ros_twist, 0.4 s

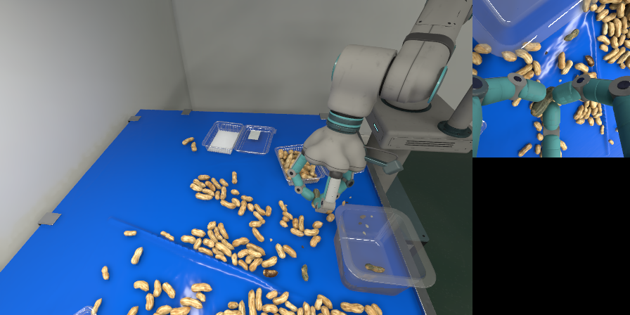R 428 573 949, 12 26 -96, 87 44 23, 12, tips 0 -17 161, 11 6 159, -15 9 161. Camera 541 916 1384, 14 -73 -67, -99 -14 -5

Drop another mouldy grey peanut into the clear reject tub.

twist: {linear: {x: -0.210, y: 0.105, z: -0.027}, angular: {x: -0.13, y: 0.08, z: 0.34}}
gripper: {position: 0.009}
thumb: {thumb_x: 0.000, thumb_y: 0.000, thumb_z: 0.000}
index: {index_x: 0.000, index_y: 0.000, index_z: 0.000}
middle: {middle_x: 0.000, middle_y: 0.000, middle_z: 0.000}
